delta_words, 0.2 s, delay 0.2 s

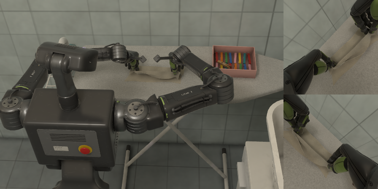R 80 1336 1441, -3 100 5, -9 -5 99, 0, tips 9 37 125, 17 49 125, 4 52 126, -13 47 122, -27 49 109. L -102 1342 1463, 2 100 4, -33 4 -94, 0, tips 10 -57 121, 27 -50 126, 4 -72 124, -12 -55 121, -28 -57 109. Camera 2268, -4 72 70, 100 5 0

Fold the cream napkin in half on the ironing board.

R left 1 down 16 near 21 tipnear 1 cw 1 tipright 1t508525491i502487495m500492496r500500500l500501500 L left 14 down 14 near 24 cw 1 tipleft 1t506488494i493514494m500502499r500500500l500499500
